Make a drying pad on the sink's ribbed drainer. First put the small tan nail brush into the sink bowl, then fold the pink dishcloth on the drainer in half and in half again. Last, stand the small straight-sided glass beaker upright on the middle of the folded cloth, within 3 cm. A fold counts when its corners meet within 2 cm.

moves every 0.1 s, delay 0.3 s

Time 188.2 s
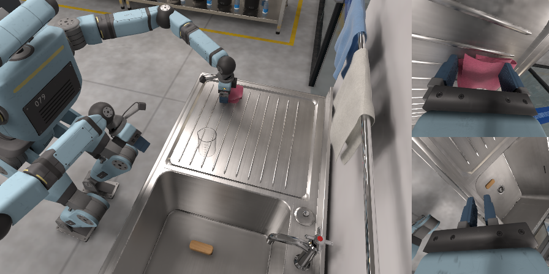C550 R450700411561579493557450435017e377660325 L524731512503599517518483597083e457672578

L499474491495502501500e499489501
L499475485490504502500e500491500
L499478483489504503500
L499483486491504503500
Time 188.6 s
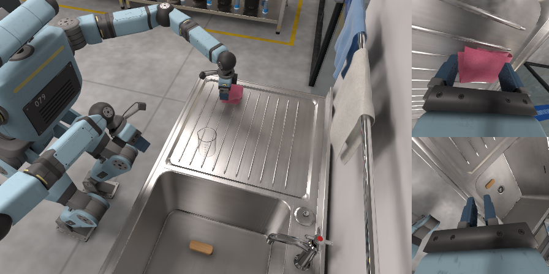C550 R450700410561579493557450435017e377660325 L524723511503599516518484597083e457669578

L500490491495503501500
L500497497498501500500
hold
hold
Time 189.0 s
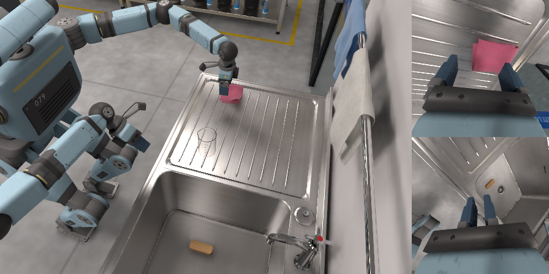C550 R450700410561579493557450435017e377660325 L524714505500600503523497597083e457667578

L503502497509498496492
L506504493519496491483
L506503490522495489500
L506503492522496490492e506488468
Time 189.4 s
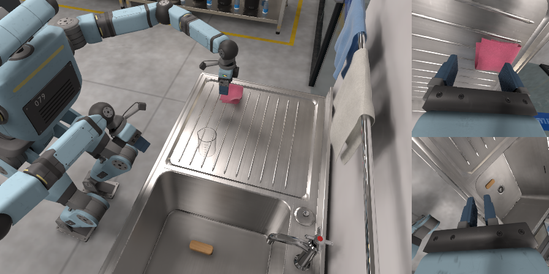C550 R450700410561579493557450435017e377660325 L524712503500600500525500597083e457667578

L506502493522496490500e505488466
L506502493522496490492e505491463
L505502493522496490500
L505503494522496489494
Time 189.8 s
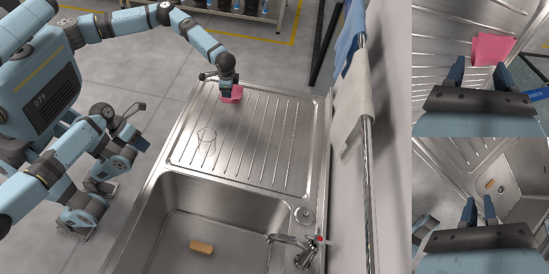C550 R450700410561579493557450435017e377660325 L526714501512596526518472594058e460662566

L506508496521496489500
L508512498518496490500
L508515500514497491500
L507516502510498492500
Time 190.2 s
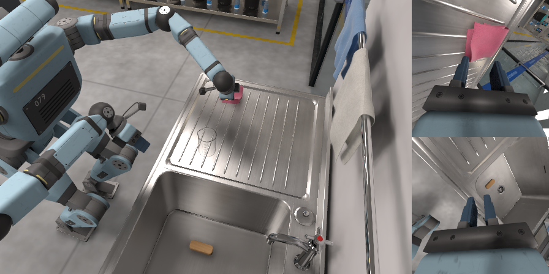C550 R450700410561579493557450435017e377660325 L529715498522579558505440580044e461660550

L504510503505499495500
L501503501502500498497
L499500500500501500497
L499500499500500500497
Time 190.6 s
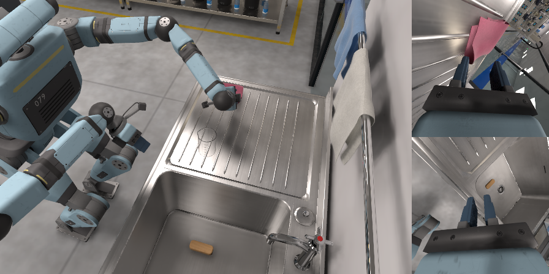C550 R450700410561579493557450435017e377660325 L532721497529556577489421561044e462665538

L500500500500500500500
hold
hold
hold
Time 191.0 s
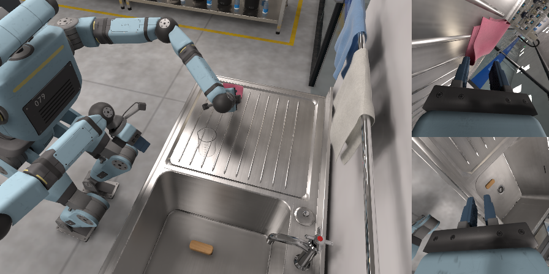C550 R450700410561579493557450435017e377660325 L532722498530554578488421560041e462665538

L501503505
L502505510
L503505511e500498506
L503504510
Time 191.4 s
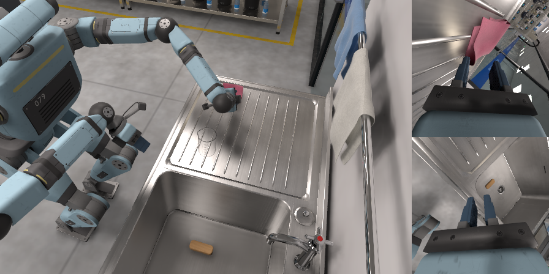C550 R450700410561579493557450435017e377660325 L532722498531554578488421560041e462665538

L503502510
L504501510
L504500509
L502499506500500500491
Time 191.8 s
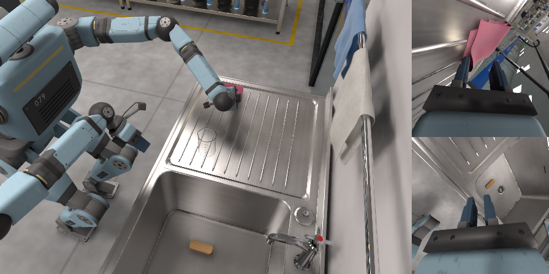C550 R450700410561579493557450435017e377660325 L534724503531554578488421560041e462665541

L501498502
L501498499
L501499499
hold
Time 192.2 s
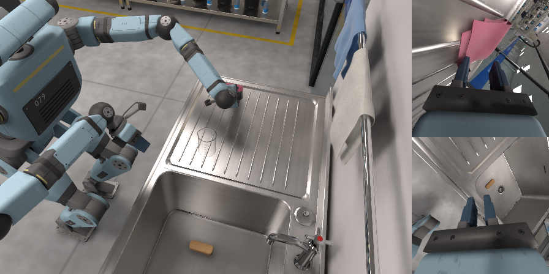C550 R450700410561579493557450435017e377660325 L535724506531554578488421560039e462665543

hold
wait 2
L498499495500500500503
L496497489500500500510
L495497486500504502500
